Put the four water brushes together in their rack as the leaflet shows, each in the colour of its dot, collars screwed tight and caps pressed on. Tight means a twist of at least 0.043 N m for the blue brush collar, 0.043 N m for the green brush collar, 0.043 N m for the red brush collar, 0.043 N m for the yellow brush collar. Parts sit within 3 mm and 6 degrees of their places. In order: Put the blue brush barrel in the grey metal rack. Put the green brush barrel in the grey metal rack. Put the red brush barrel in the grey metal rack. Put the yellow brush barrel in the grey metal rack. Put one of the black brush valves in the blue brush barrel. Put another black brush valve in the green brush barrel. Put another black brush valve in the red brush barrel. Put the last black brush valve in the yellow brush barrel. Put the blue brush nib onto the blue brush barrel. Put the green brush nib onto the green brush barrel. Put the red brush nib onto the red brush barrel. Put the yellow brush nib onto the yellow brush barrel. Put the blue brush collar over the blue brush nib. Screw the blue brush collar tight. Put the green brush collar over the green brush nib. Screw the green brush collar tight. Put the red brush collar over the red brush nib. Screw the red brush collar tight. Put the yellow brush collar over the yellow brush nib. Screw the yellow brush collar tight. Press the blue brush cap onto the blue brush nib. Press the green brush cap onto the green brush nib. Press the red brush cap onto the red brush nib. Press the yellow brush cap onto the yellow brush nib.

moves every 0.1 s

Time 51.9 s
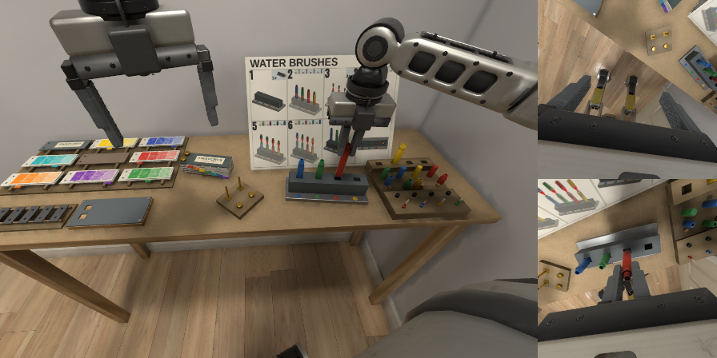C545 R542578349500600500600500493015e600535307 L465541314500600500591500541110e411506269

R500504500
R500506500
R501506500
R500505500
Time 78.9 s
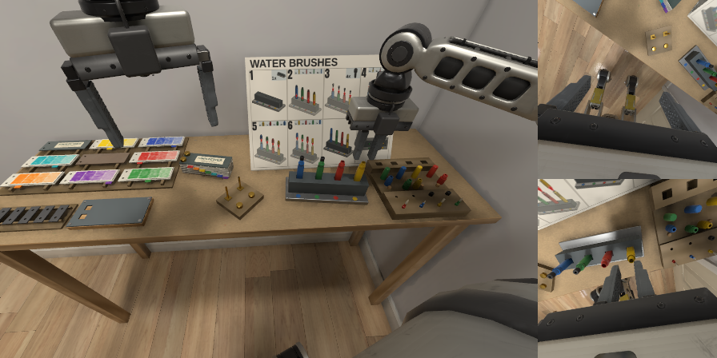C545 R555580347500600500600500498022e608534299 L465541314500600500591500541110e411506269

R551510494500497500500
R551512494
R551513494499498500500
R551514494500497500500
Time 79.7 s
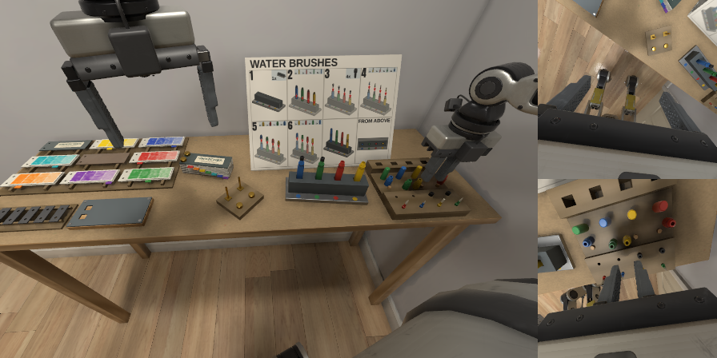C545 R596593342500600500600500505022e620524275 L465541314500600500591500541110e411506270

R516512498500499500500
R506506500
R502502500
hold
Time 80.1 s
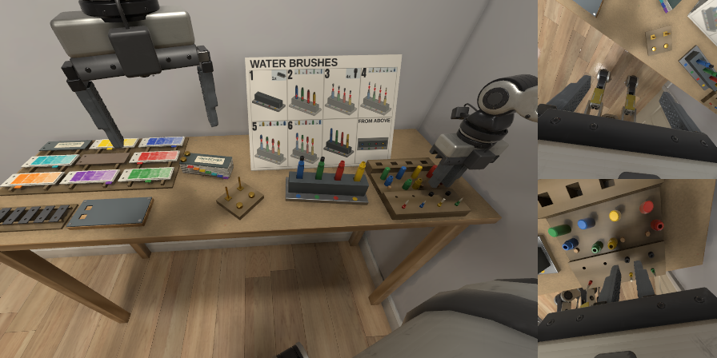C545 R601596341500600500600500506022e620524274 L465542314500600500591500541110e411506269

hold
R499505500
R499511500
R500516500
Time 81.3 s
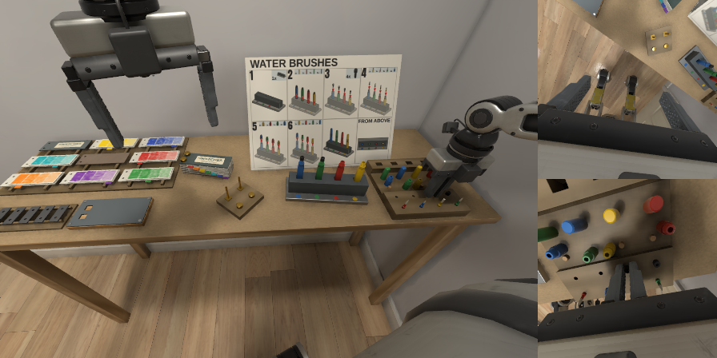C545 R601605341500600500600500506009e619525276 L465541314500600500591500541110e411506269

R500500500
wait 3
R500495500
R500490500
R500484500
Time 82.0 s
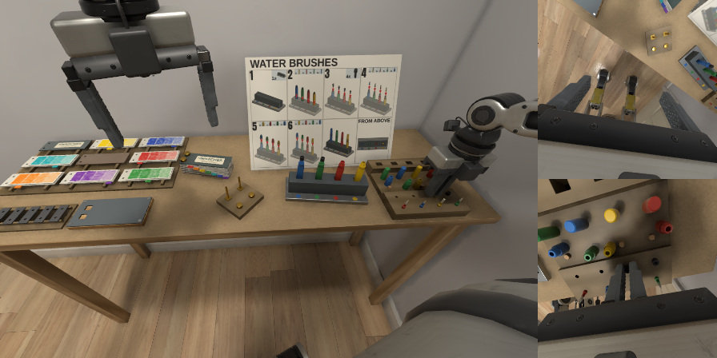C545 R601603341500600500600500506008e620524276 L465542314500600500591500541110e411506269

R498480500
R490477501500501500500
R480476503500502500500
R469475505500502500500
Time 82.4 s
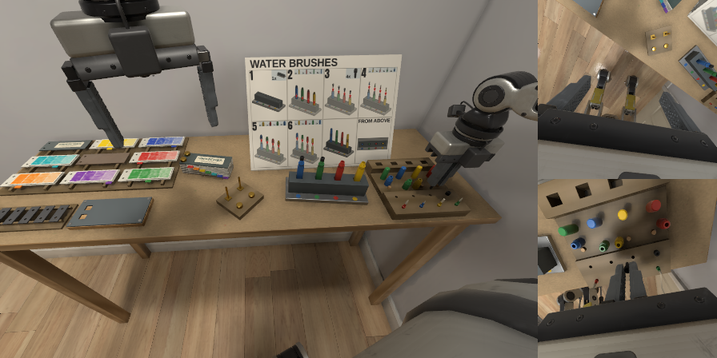C545 R597594342500600500600500505008e620524275 L465541314500600500591500541110e411506270

R459475506500502500500
R454477506500503500500
R453479506500503500500
R452481506500503500500
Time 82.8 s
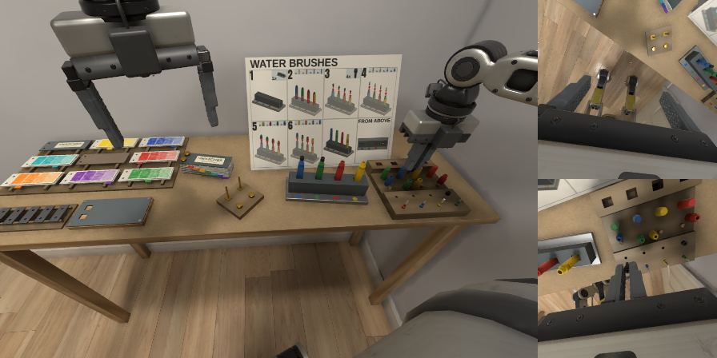C545 R578584344500600500600500501008e617528283 L465542314500600500591500541110e411506270

R451482507500503501500
R450484507499503501500
R451486507500503500500
R453491506500503500500e475507534
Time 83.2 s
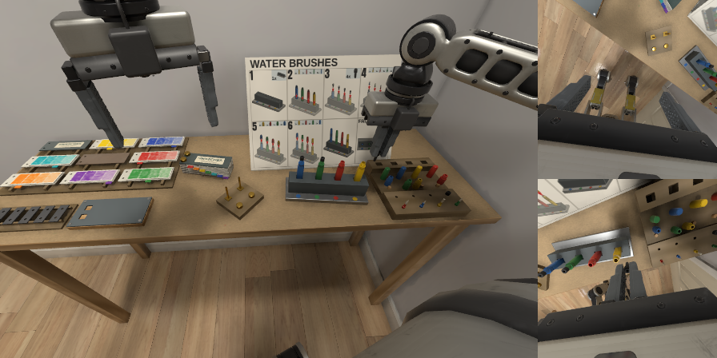C545 R557576347500600500600500496008e608533298 L465542314500600500591500541110e411506270

R457494505500502500500e474505530
R469498504500502500500
R482503503
R492503502
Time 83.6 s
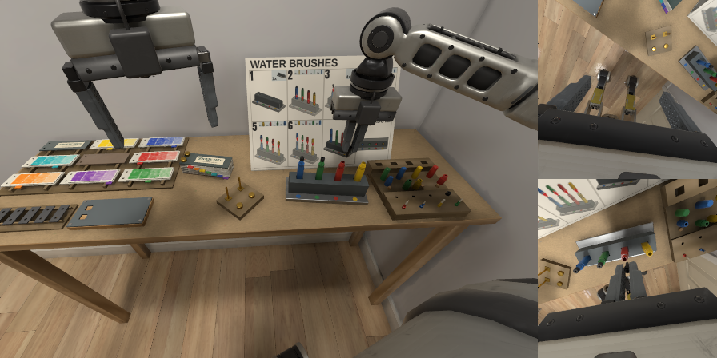C545 R543576349501600500600499493008e600536308 L465542314500600500591500541110e411506269

hold
hold
hold
R500501500
R500504500
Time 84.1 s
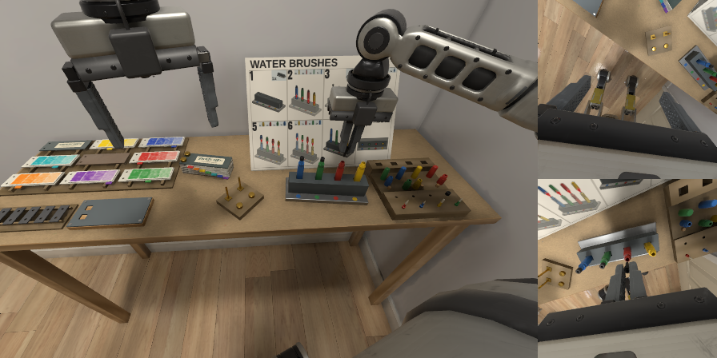C545 R542576349500600500600500493008e600536308 L465542314500600500591500541110e411506270

R500506500
R500506500
R500506500
R500506500
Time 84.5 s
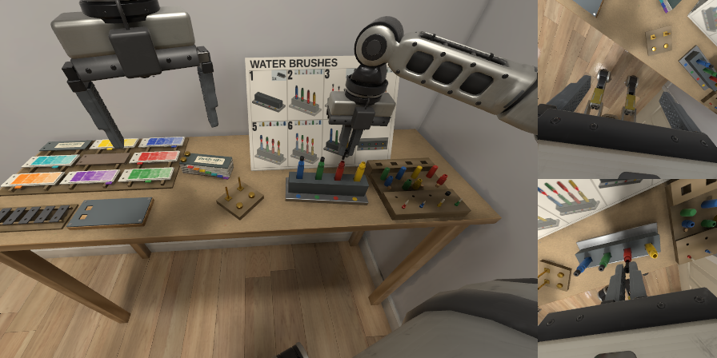C545 R542579349500600500600500493008e600536308 L465542314500600500591500541110e411506270

R501506500
R501506500
R500506500
R500505500
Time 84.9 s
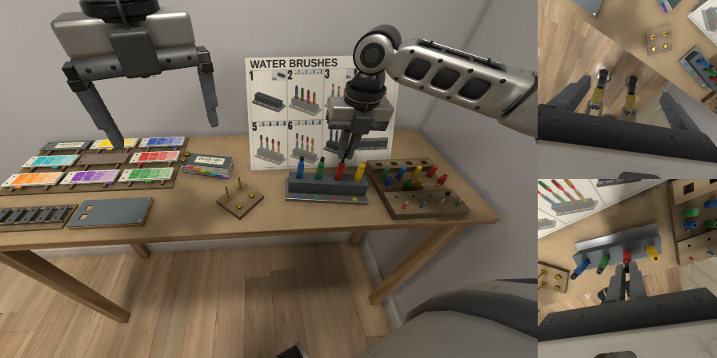C545 R542581349500600500600500493008e600537308 L465542314500600500591500541110e411506270

R500505500
R500506499
R500506500
R500505500500500500515
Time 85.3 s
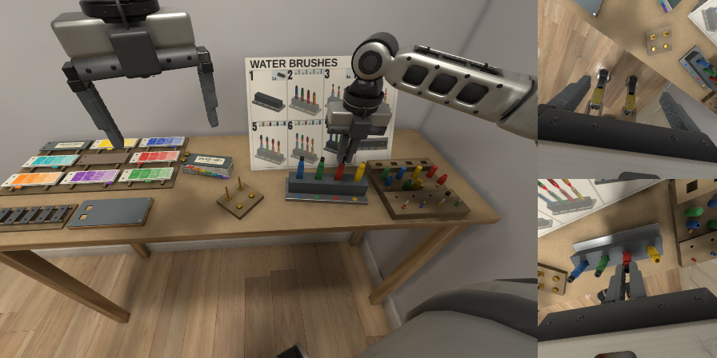C545 R542584349500600500600500493008e600537307 L465542314500600500591500541110e411506270

R500503500500500500514
hold
hold
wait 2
R500494500
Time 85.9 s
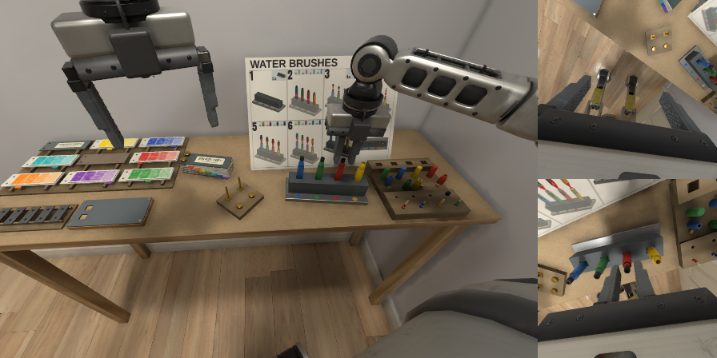C545 R542584349500600500600500493022e600538307 L465542314500600500591500541110e411506270

R501489500
R508488499
R519491498500499500500
R533497497500498500500
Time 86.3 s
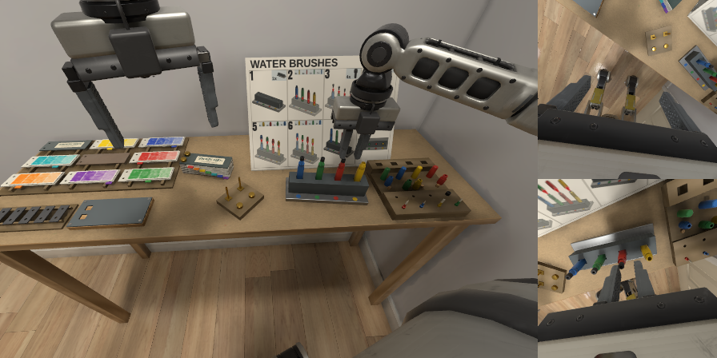C545 R546580349500600500600500494022e603536305 L465542314500600500591500541110e411506269

R543502496500498500500
R549506495500497500500
R550509495500497500500
R550511495500497500500
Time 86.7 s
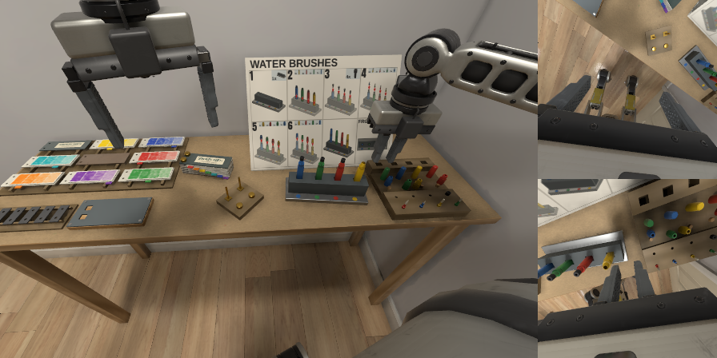C545 R566582347500600500600500498022e613531292 L465542314500600500591500541110e411506270

R550512495500497500500
R550513495500498500500
R550514495500498500500e510492475
R549514495500497500500
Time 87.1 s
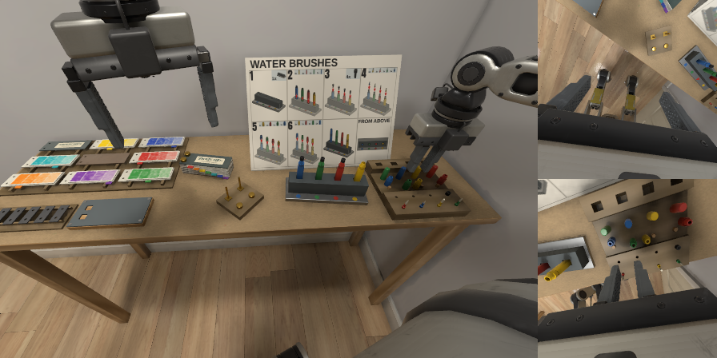C545 R588588344500600500600500502022e618526279 L465542314500600500591500541110e411506270

R548515495500497500500
R546515495500498499500
R540515496500498499500
R529511497
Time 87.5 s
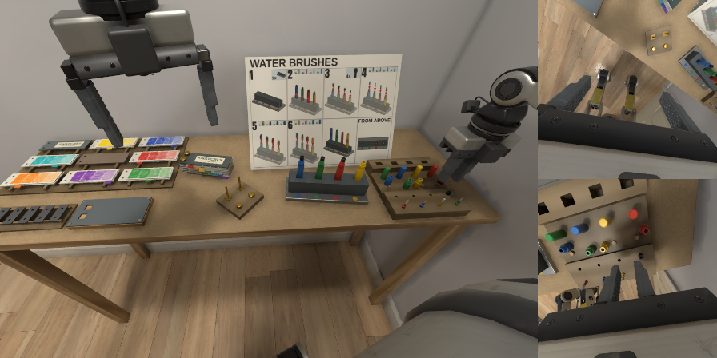C545 R607594343500600500600500506022e620523273 L465541314500600500591500541110e411506269

R517508498500499500500
R508504499
hold
hold
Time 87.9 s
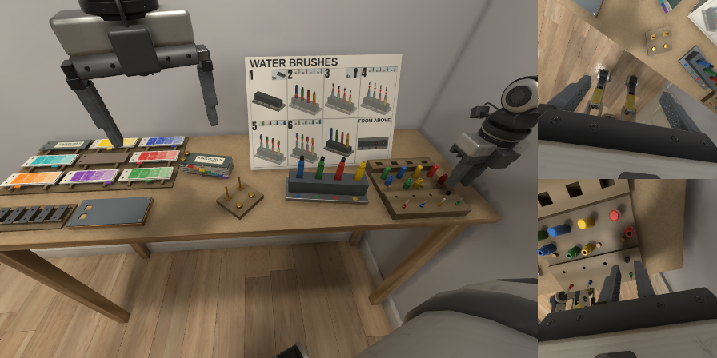C545 R612596342500600500600500506022e620523273 L465541314500600500591500541110e411506269

hold
R500505500
R500511500
R499517500
R499519500
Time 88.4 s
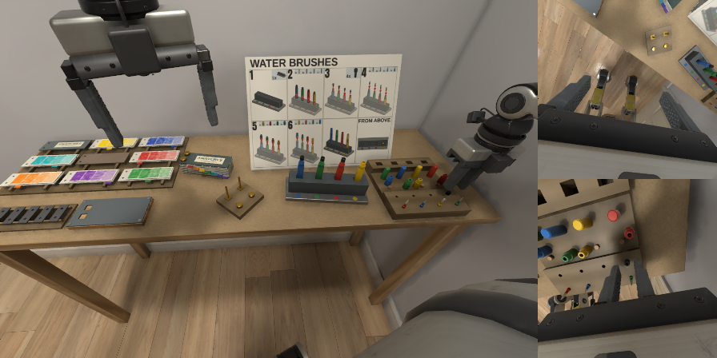C545 R612600342500600500600500506022e620523274 L465541314500600500591500541110e411506269

R500515500
R501510500
hold
hold
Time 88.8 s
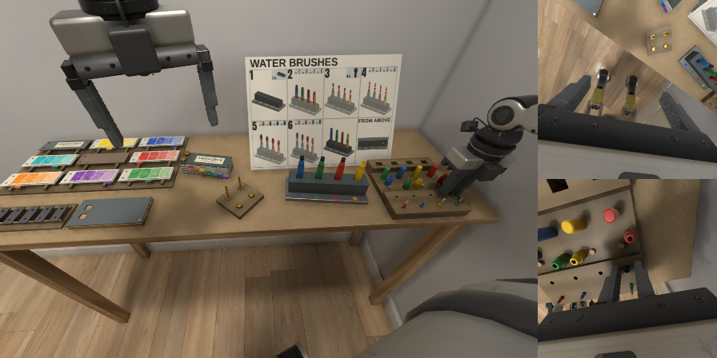C545 R612605342500600500600500506022e620524275 L465541314500600500591500541110e411506269

hold
R500500500500500500478
hold
hold
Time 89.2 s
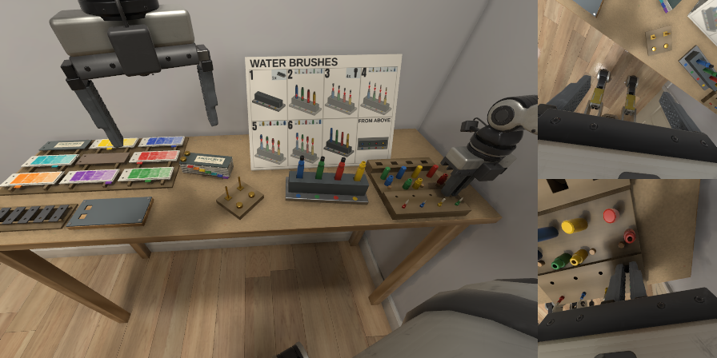C545 R612605342500600500600500506008e620524275 L465541314500600500591500541110e411506269

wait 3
R499496500
R499490500
R500484500
R499481500
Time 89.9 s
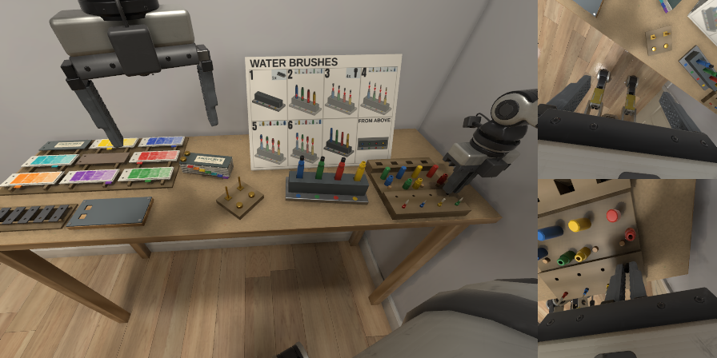C545 R612601342500600500600500506008e620523274 L465541314500600500591500541110e411506269

R492481501500501500500
R482482502
R470481504500502500500
R459480505500503500500
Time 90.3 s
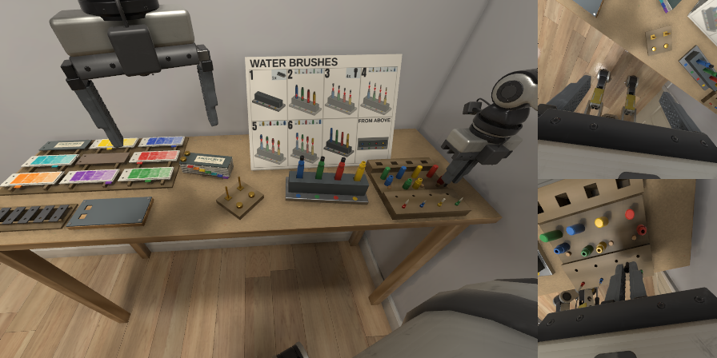C545 R604593343500600500600500505008e620523274 L465541314500600500591500541110e411506270

R454479505500503500500
R453479505500503500500
R452481505499503501500
R452482505499503501500
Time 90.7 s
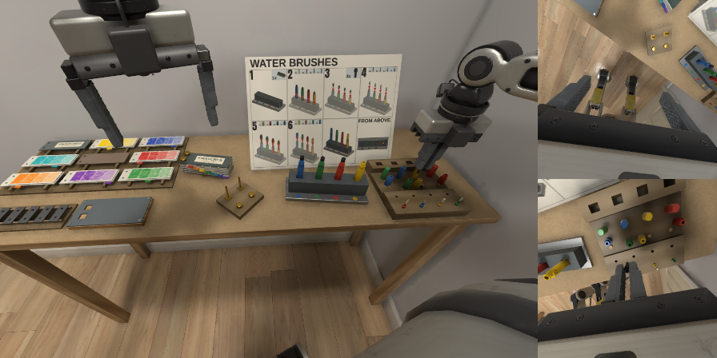C545 R584584345500600500600500500008e618526281 L465541314500600500591500541110e411506270

R452483505500503500500
R452483505500503500500
R454486505500503500500
R459490505500503500500e483508529
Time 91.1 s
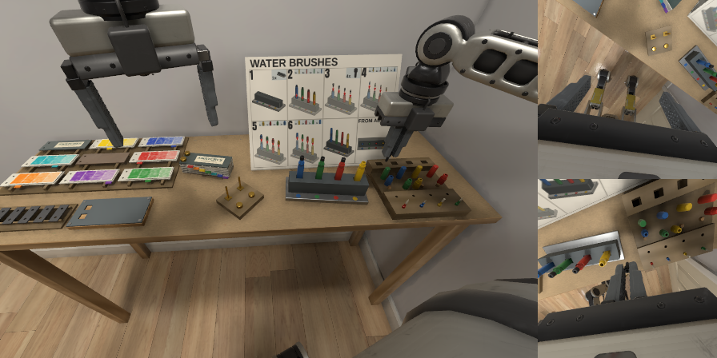C545 R564577347500600500600500495008e611532294 L465541314500600500591500541110e411506270

R469495504
R480497502
R491500500
hold
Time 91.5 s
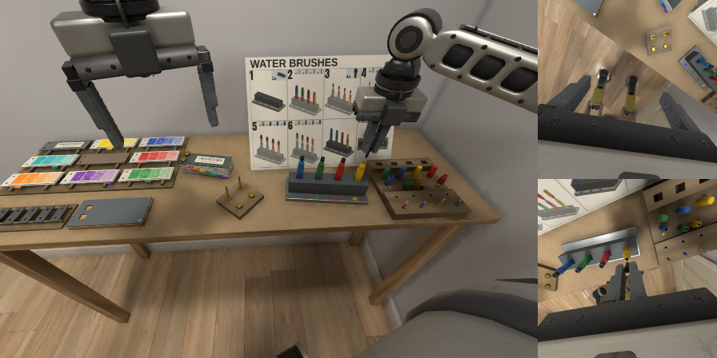C545 R554575348501600500600499494008e607534300 L465542314500600500591500541110e411506269

hold
R500501500
R500503500
R500505500
R500506500
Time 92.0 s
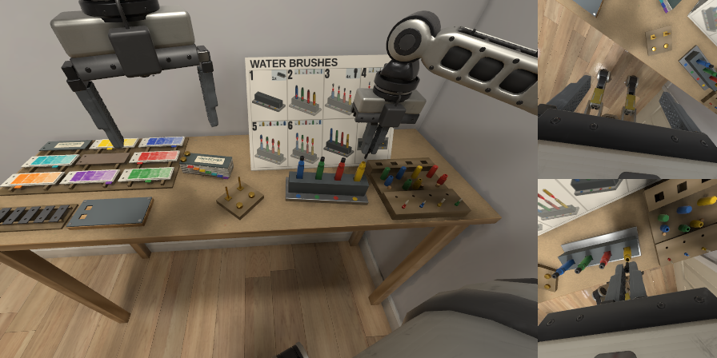C545 R554577348500600500600500494008e607534300 L465542314500600500591500541110e411506269

R500506500
R500506500
R500506500
R501505500
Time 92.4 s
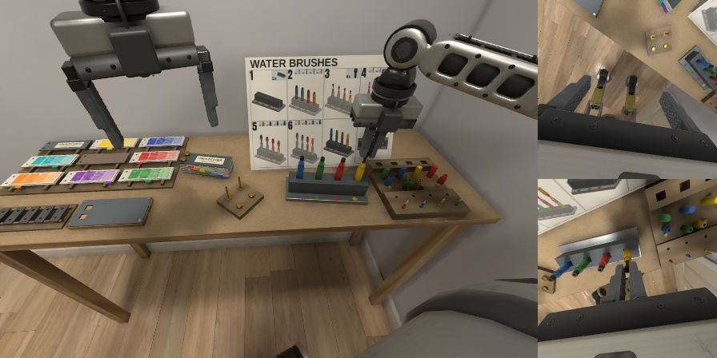C545 R554579348500600500600500494008e607534300 L465542314500600500591500541110e411506269

R500505500
R500506500
R500506500
R500506500
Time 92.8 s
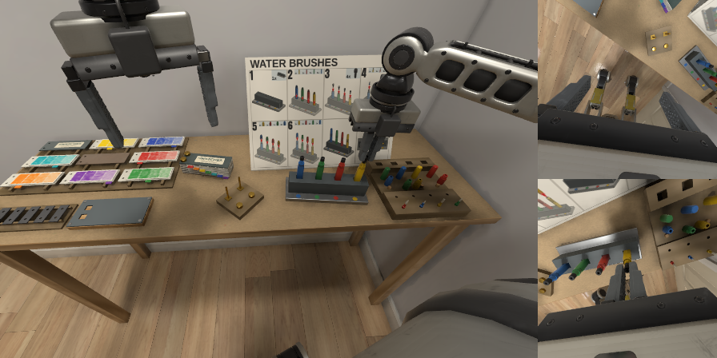C545 R554582348500600500600500494008e607534300 L465542314500600500591500541110e411506269

R500505500
R500505500
R500505500500501500514
hold
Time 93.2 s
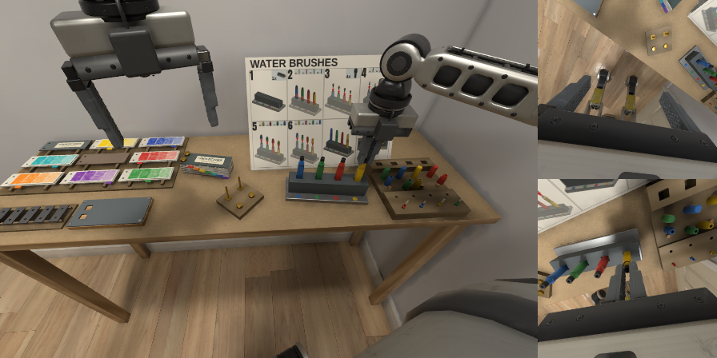C545 R554584348500600500600500493020e607535300 L465541314500600500591500541110e411506269

R500501500500500500500
hold
hold
hold
R501493500
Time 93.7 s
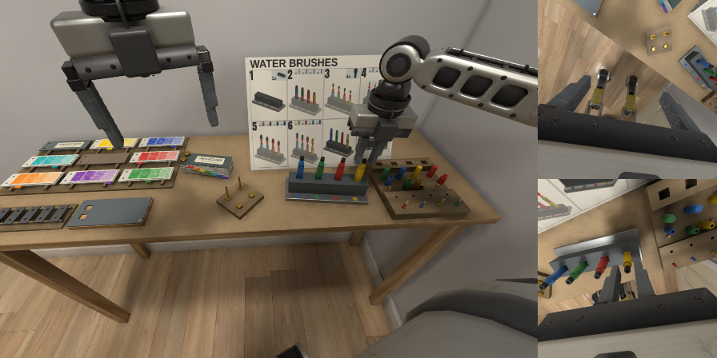C545 R554584348500600500600500493022e607535300 L465541314500600500591500541110e411506269

R504486499500499500500
R513485494500498500500
R524489489500497500500
R535501484500496500500
